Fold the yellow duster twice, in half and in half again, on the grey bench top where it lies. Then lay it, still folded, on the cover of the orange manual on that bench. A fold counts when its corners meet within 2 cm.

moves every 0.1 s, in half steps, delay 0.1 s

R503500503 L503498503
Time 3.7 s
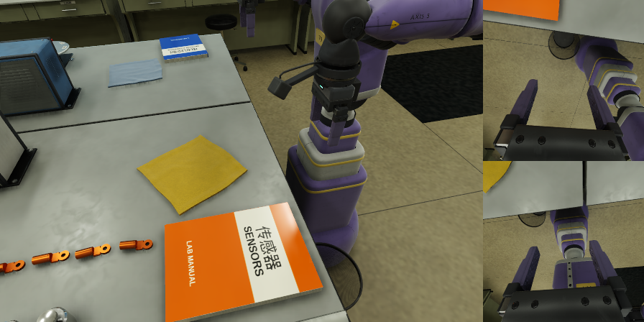C543 R502563437500600500480500598068e503539488 L535580354500600500480500598068e591532363

Le497520492
Le495542485
Le493556482
Le490552485
R502498504 Le491544489
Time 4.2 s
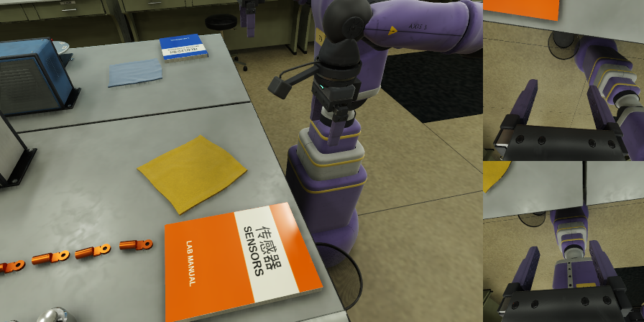C543 R502563437500600500480500598068e503539488 L535580354500600501480499598068e591539360

Le487538490
Le486532492
L503500503
Le491518495
hold
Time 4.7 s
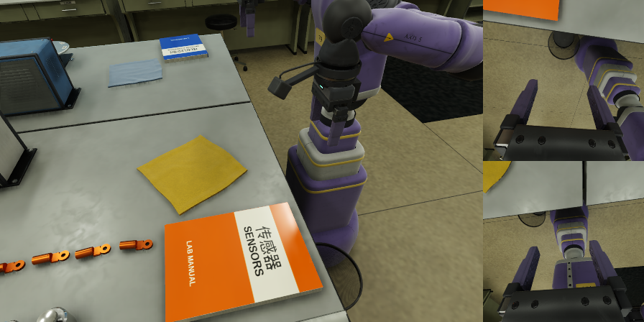C543 R502563437500600500480500598068e503539488 L535580354500600501480500598068e589547359

Le489518495
hold
L492502509500506500466
L475512520500516500500
L457524534499526501500
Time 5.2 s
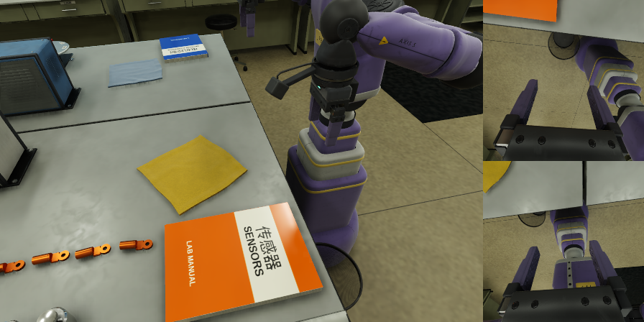C543 R502563437500600500480500598068e503539488 L533581355500600501483499599062e588550358

L440532545499536501500e438520493
L430536550500542500500e426518496
L429538551500544500500e424516502
L429538551499544501500
L429536551499544501500
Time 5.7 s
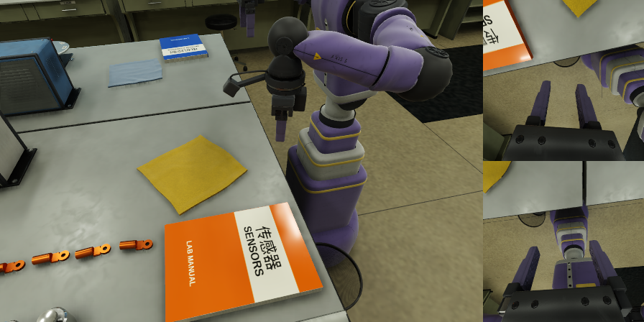C543 R502563437500600500480500598068e503539488 L515591367501600500520500598034e571555357

L430536553501544501500
L432538551501546501500
L432542548500544503500
L435548548500536503500
L440554545499528501500
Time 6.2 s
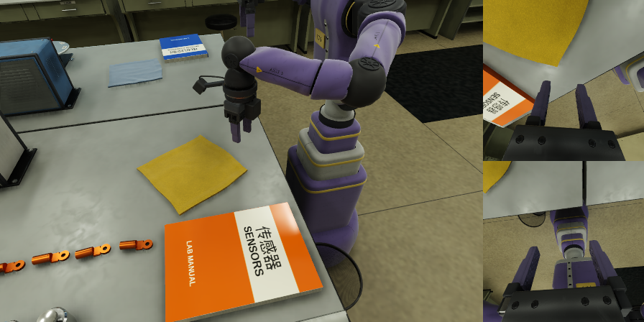C543 R502563437500600500480500598068e503539488 L495603380501600500558500581034e551561363

L444558541499526501500
L450554535500524503500
L462544528500518503500
L476530519499510501500
L492514509499504501500
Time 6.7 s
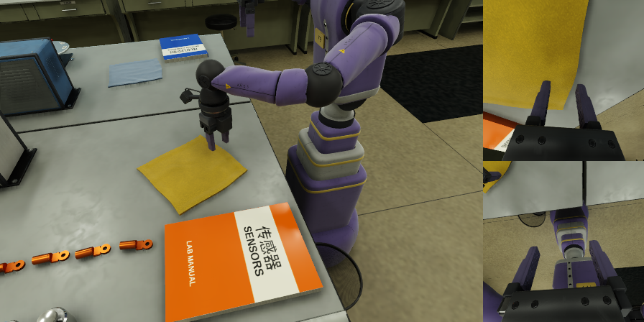C543 R502563437500600500480500598068e503539488 L481617390500600500574500567034e537567374

L500502503
hold
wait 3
L504496504
hold
hold
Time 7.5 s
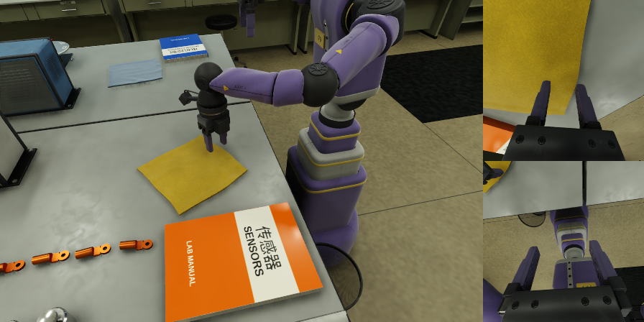C543 R502563437500600500480500598068e503539488 L480618390500600499574500567034e535568376

hold
L512510508501500499500
L519522512503502500500
L514528508
L507526504500500500500
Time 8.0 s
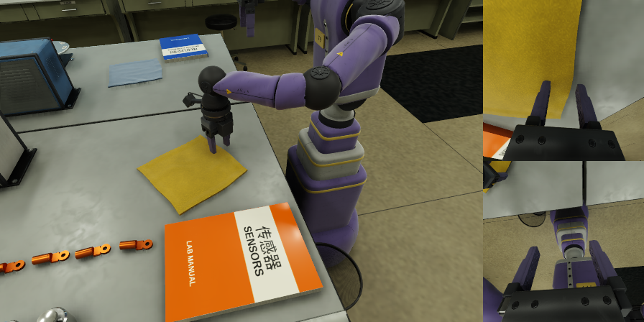C543 R502563437500600500480500598068e503539488 L483621391500600501575500566034e537569375

L503520503
L503510503
L503506503
hold
hold
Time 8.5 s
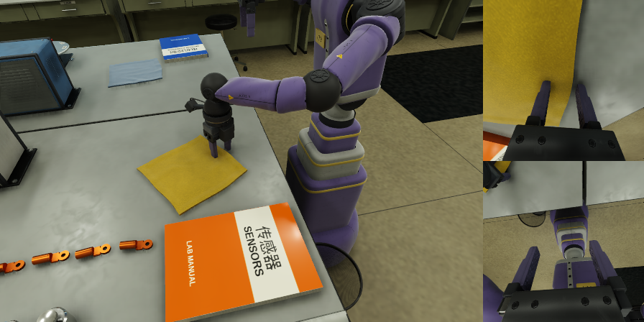C543 R502563438500600500480500598068e503539488 L483624392500600500575500566034e537571376

hold
L503504503501500499466
hold
hold
hold
hold
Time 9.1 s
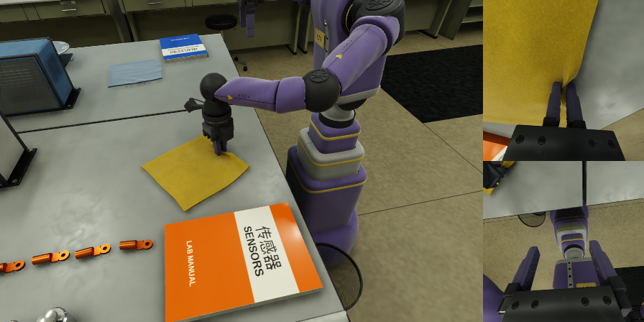C543 R502563437500600500480500598068e503539488 L482624392500600501575500566004e537571376

hold
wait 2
L522488515
L537472530
L548464540
L551464546
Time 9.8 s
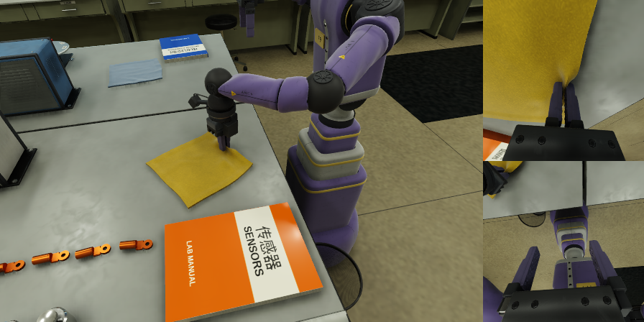C543 R501563437500600500480500598068e503539488 L486622395500600500575500566004e539571374

L545462540
L529458525
L494456494
L462458467499500499500
L452470460
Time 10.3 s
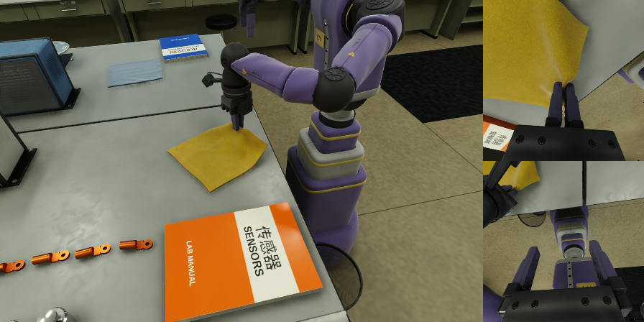C543 R502563438500600500480500598068e503539488 L493611401500600501575499566004e541568371

L461482466
L480490481
hold
hold
hold
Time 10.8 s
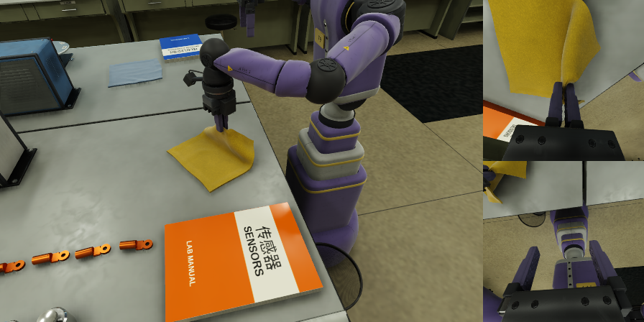C543 R502563437500600500480500598068e503539488 L485607393500600500575500566004e537565373

hold
hold
hold
hold
hold
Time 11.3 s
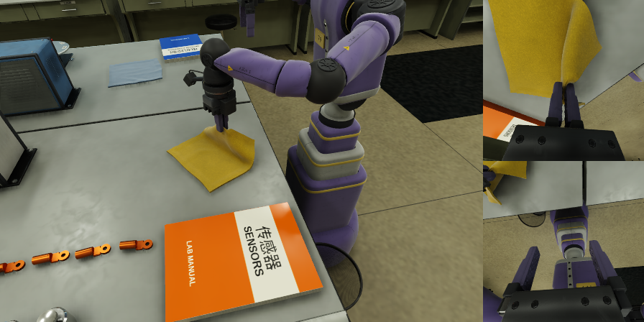C543 R502563437500600500480500598068e503539488 L485607393500600500575500566004e537565373

hold
hold
hold
hold
hold
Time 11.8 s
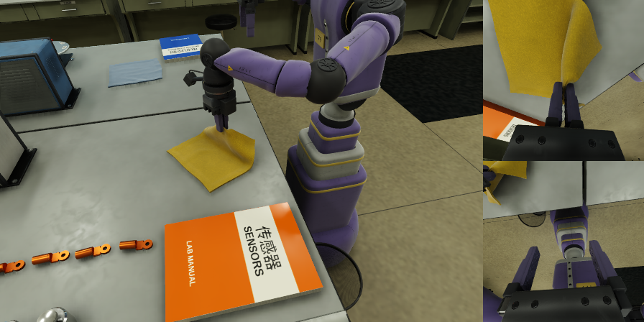C543 R502563437500600500480500598068e503539488 L485607393500600500575500566004e537565373

hold
L477506484499500504500
L452514463497500509500
L441518455496500513500
L440520453493500516500
L450526460493500513500
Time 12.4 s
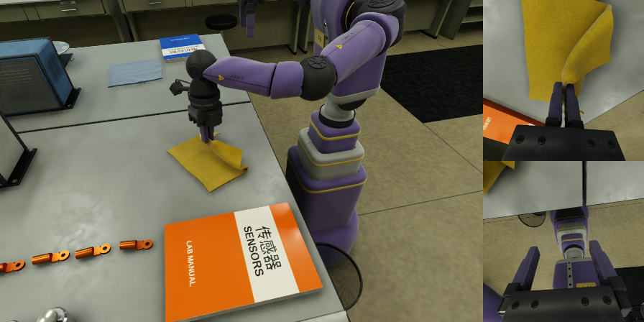C543 R501563437500600500480500598068e503539488 L474610385494600499575505566004e534565377

L463530470496500510500
L474536478496500507500
L483536486496500507540
L493522493497500506540
L501506499497500503540
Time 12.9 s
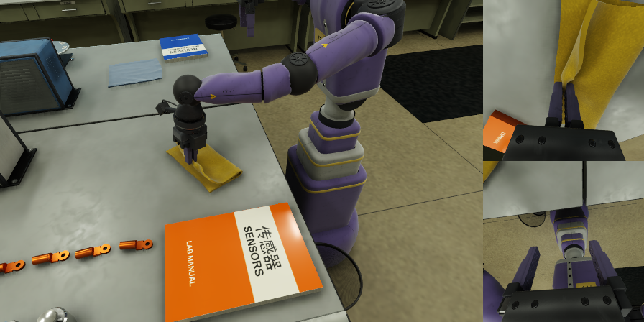C543 R502563437500600500480500598068e503539488 L465620378488599496574512566004e527567386

L504498501499500501540
L506498506500500500534
L506498506
hold
hold
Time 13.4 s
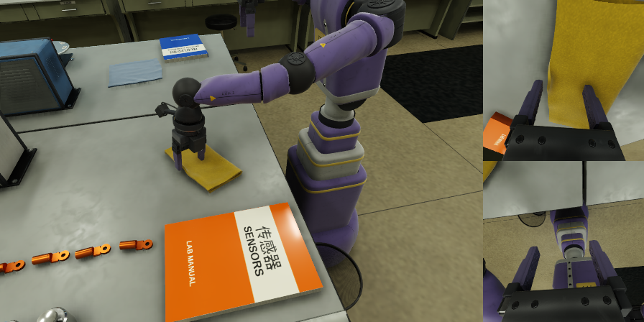C543 R502563437500600500480500598068e503539488 L464621378488599496574512566054e526567387

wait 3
L506470506
L506448508500496503484
L503456514500482506500
L499472518503464508500
L495482523503452511500
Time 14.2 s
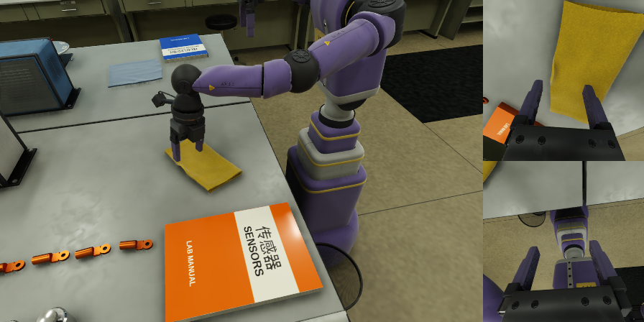C543 R502563437500600500480500598068e503539488 L464613379486599495570514570050e528564384

L493486524502448513500e494496506
L494490527503446514500e493496507
L492492526505446513500
L492494526505446513500
L491496527503446514500
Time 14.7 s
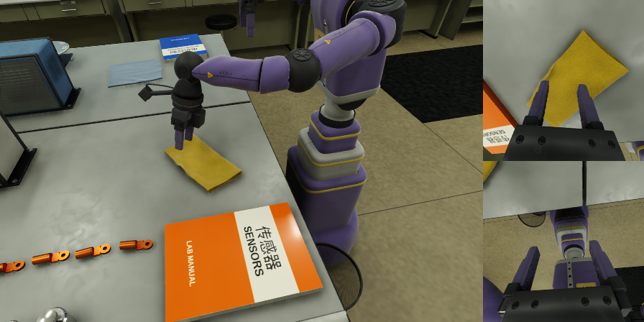C543 R502563437500600500480500598068e503539488 L461610385478597489526517595038e528564384

L492500528503446514500
L494504527503446514500
L492506526503446514500
L493506524503446514500
L493508524505446513500
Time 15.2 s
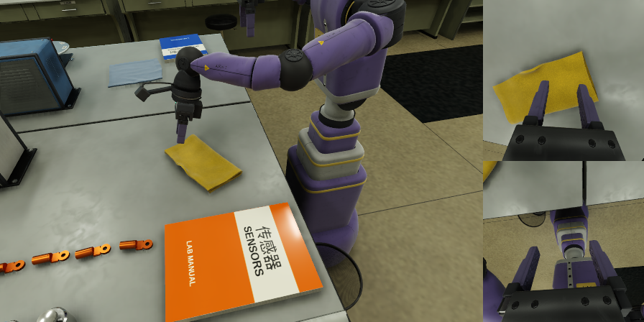C543 R502563437500600500480500598068e503539488 L457611391474594479473514595038e525566389

L493508524505450513500
L496506521503460511500
L500504514500470508500
L503502508500484506500
hold
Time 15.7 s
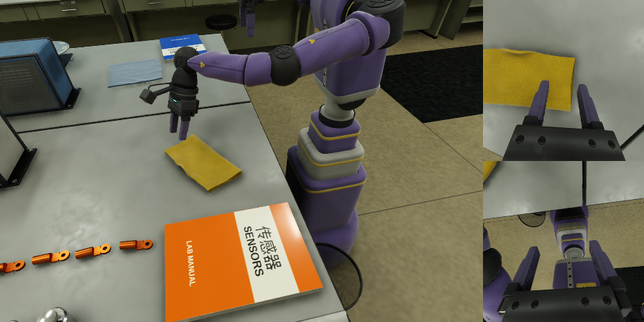C543 R502563438500600500480500598068e503539488 L455613397475592471435507576038e522567398

L506498500500500500500
hold
hold
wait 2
L507496501
L509496503
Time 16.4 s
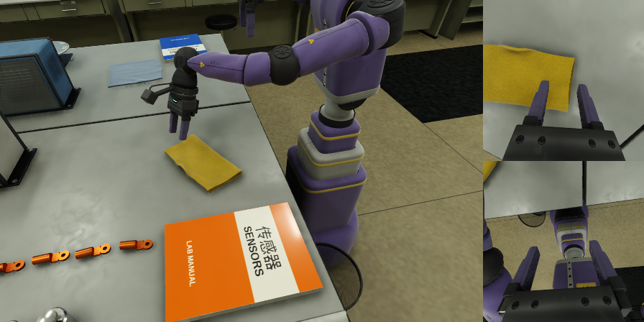C543 R502563438500600500480500598068e503539488 L454614397475592470433506574038e522568398

hold
L507498501
hold
hold
L496508496497496503500
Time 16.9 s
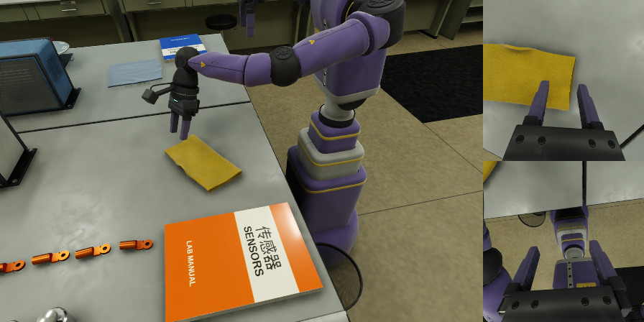C543 R502563438500600500480500598068e503539488 L455613397475592470433506574038e522568397

L490518490493494507500
L494522494494496506500
L501526499
L506528503
L507524501
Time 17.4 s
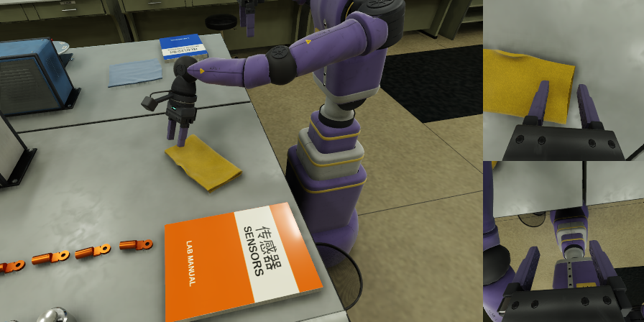C543 R502563438500600500480500598068e503539488 L452619395474591467431506572038e521569402

L507516501
L507510501
hold
hold
hold
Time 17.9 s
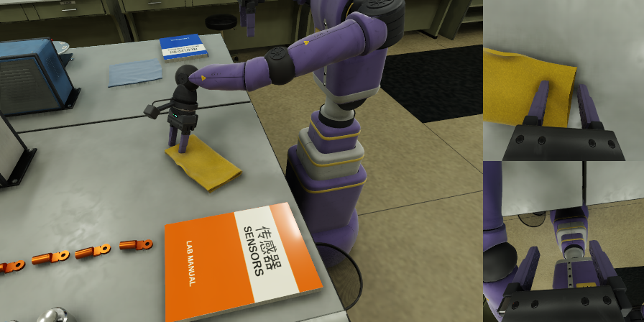C543 R502563438500600500480500598068e503539488 L452623395473590466431506572038e521571404

L507500501501500501462
hold
hold
hold
hold
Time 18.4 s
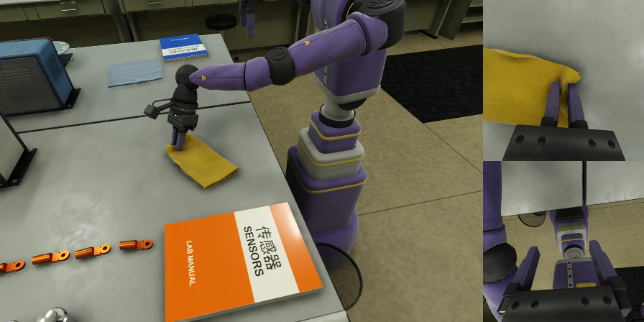C543 R502563438500600500480500598068e503539488 L452623395473590467431506572007e521571404

hold
L507504504
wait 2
L513478495504500498500
L520452488507500498500
L526438478510502498500e513476440
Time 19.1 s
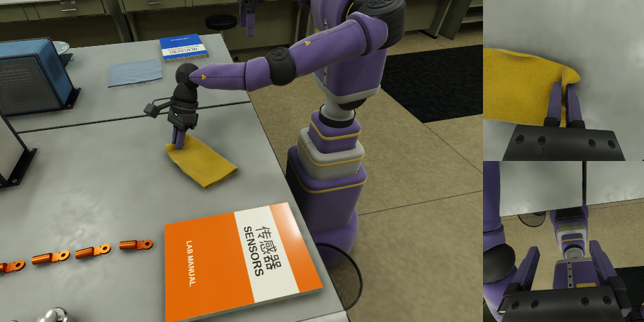C543 R501563438500600500480500598068e503539488 L453621395473591468431505572006e521571401

L533434471515502495500
L540438464522502494500
L544448459525502494500
L544466457524502495500
L540484461520502497500
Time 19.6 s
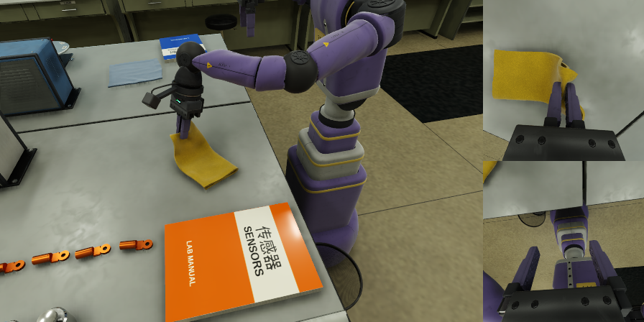C543 R502563437500600500480500598068e503539488 L461606386476596483432496573006e528565384

L526494478513502498500
L513496495
hold
hold
L504498501
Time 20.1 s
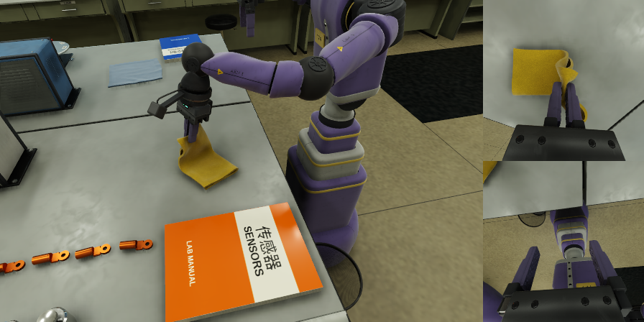C543 R502563438500600500480500598068e503539488 L466604380477597493433490573006e533565378

hold
hold
L503500503
hold
L503498503
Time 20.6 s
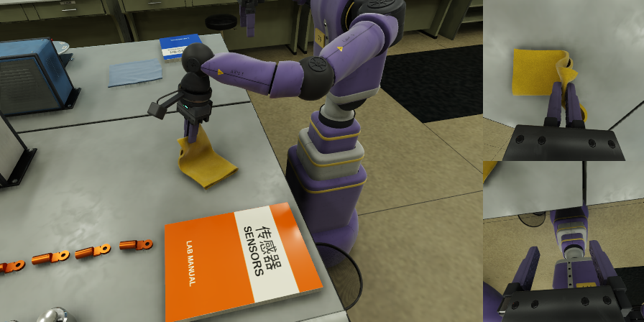C543 R502563437500600500480500598068e503539488 L466604380478597493433490573006e533565378

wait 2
L517512488507502504500
L528528474513504510500
L530536471514504511500
L526536475514504508500
L519536483509504505500
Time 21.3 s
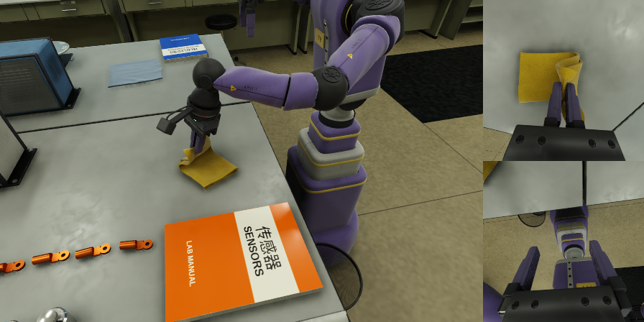C543 R502563437500600500480500598068e503539488 L470609375472596501435481574006e540569372

L517536488503502503500
L514536491503500503500
L511532494503500503525
L507518498
hold
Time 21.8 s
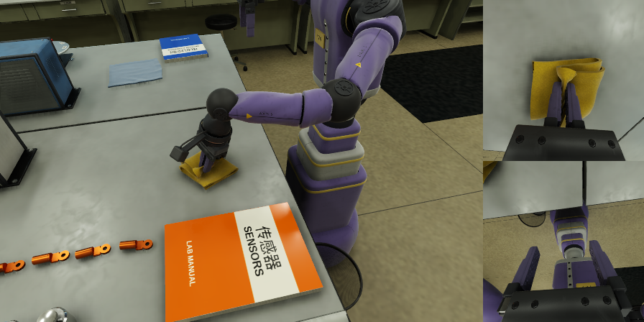C543 R502563437500600500480500598068e503539488 L474620371469595506437475574006e546574370

hold
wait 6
L502498504
hold
hold
hold
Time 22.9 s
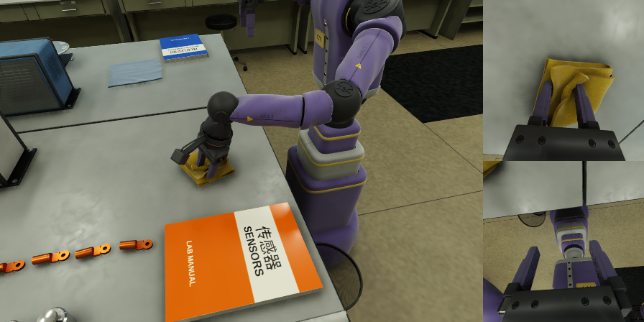C543 R502563437500600500480500598068e503539488 L474620371469595506437475574031e545574370

L507476504
L511454503500500500521
L513450498499500501500
L510456496494500506500
L508472491486502512500
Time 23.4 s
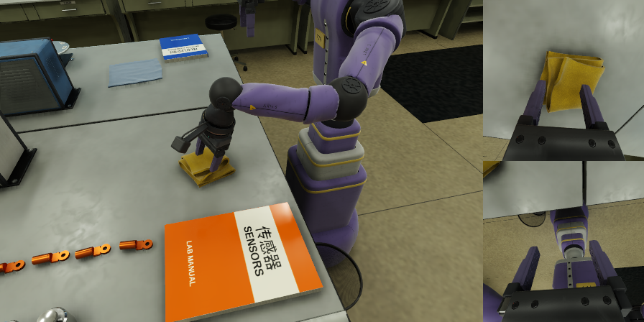C543 R502563437500600500480500598068e503539488 L476612370468595505438475574052e547571368

L508484491481502517500
L507492493481502517500
L506494494483500515500
L504496498492500509500
hold
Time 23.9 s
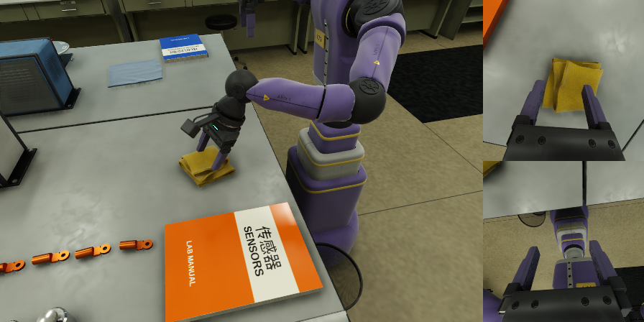C543 R502563437500600500480500598068e503539488 L477609368455589491442478578052e554570364

hold
L503504506504504493500
L503510508510508484500
L503514508514510480500
L503516508516510477500
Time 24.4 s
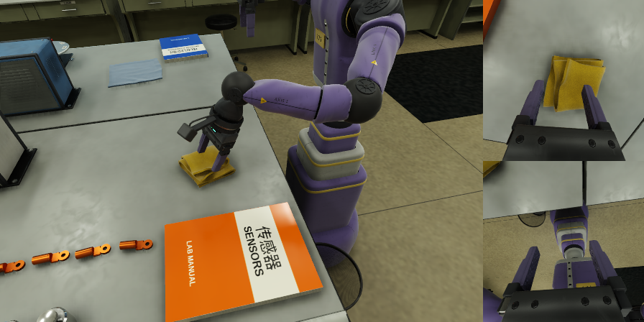C543 R502563437500600500480500598068e503539488 L477610369462592497443479580052e552571365

L506516508518512476500
L507514510518512476500
L506512508515510478500
L506512508514510483500
L504518507508506488500
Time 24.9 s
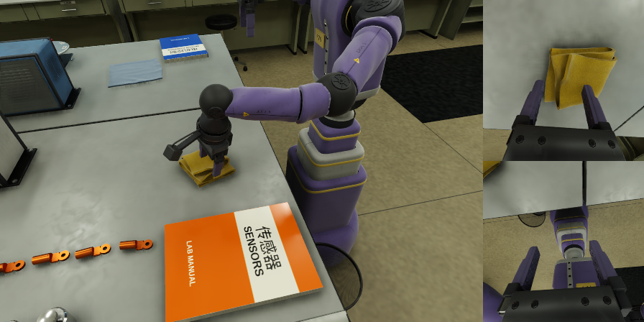C543 R502563437500600500480500598068e503539488 L478615370483597516447477582052e543570371

L504524507503502494500
L504528504
L503530503
L504520501
L504510504500500500490
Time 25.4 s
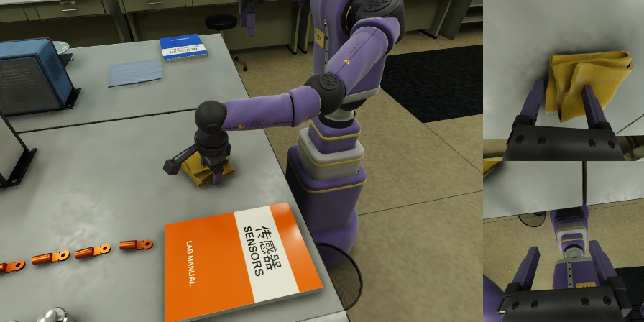C543 R502563437500600500480500598068e503539488 L478623371488597520448477582052e539572374

L504506504500500500460
L503506506500500500460
L504504504500500500490
L506506503499500499490
L507510501499500499494
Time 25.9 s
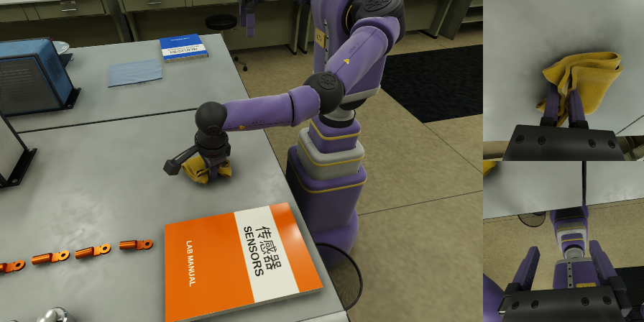C543 R502563438500600500480500598068e503539488 L477623371488597520448476582016e538572375

L504508504500500500490
L504506504499500499490
L506510500499500499495
L504508501499500499493
L504508501499498499494
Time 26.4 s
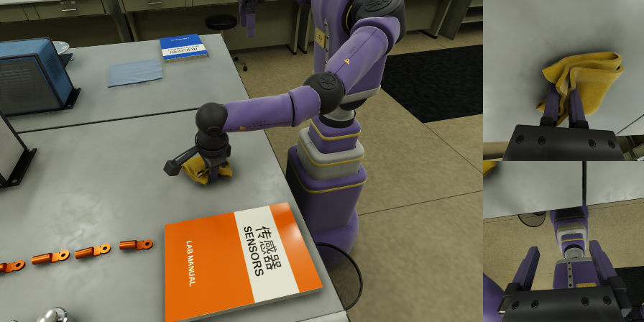C543 R502563438500600500480500598068e503539488 L477623371487597521449476582011e538572375

L506510500499498499495
L507510501499500499495
L504510501499500499495
hold
hold
hold
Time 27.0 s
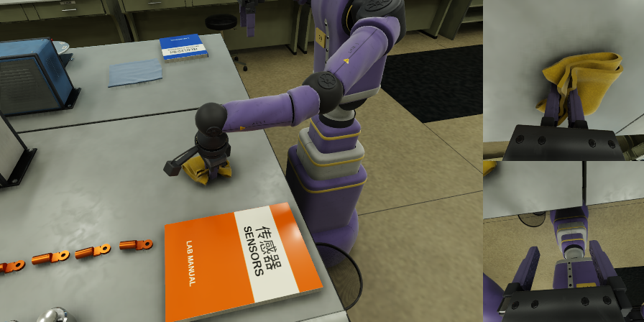C543 R502563438500600500480500598068e503539488 L477623371487597521448476582011e538572375

hold
L504484507501500501500
L502460513506500506500
L496448518513500510500e507482487
L493446524519500512500
L491448530524500515500
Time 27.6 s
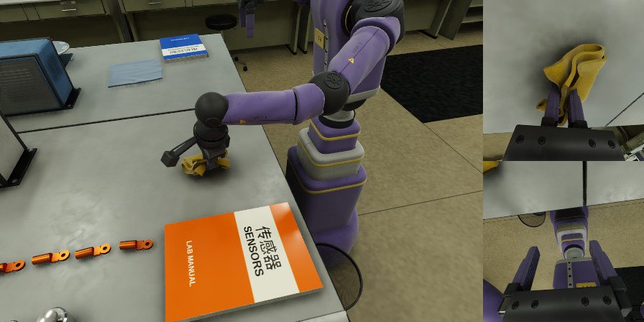C543 R501563437500600500480500598068e503539488 L476615373483595527450468580010e540571373

L488452533530500518500
L489466529527500518500
L492486520523500516500
L500518508516500510500
L508546497
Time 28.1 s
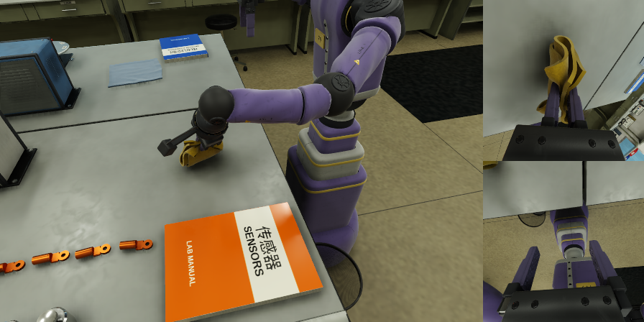C543 R502563437500600500480500598068e503539488 L473608379470583547456444570010e542570371

L512550490
L515544487
L515536487
L512528490500498500527
L508514497
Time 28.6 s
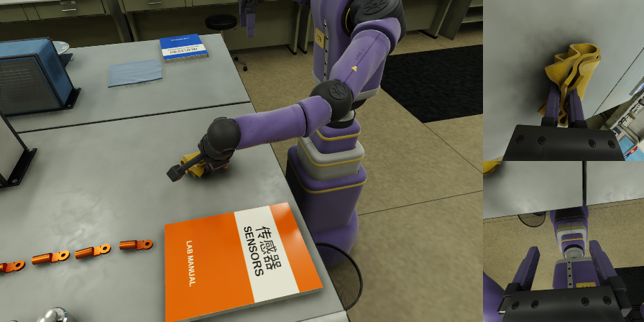C543 R502563437500600500480500598068e503539488 L475620375470582548456443569010e542575373

L506504503499500501500
hold
L504498504500500500500
hold
hold
